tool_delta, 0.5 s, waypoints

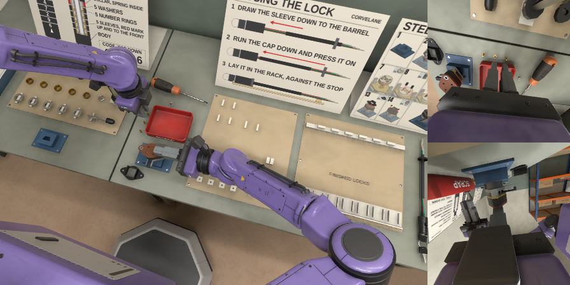R -152 702 248, -94 20 27, -27 1 -96, 0. L -216 714 380, 1 100 1, 27 -1 96, 11. Base. Camera 787, 0 93 36, 100 0 0

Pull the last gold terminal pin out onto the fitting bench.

R504500500500501501500 L435407460501500500500 B500500500
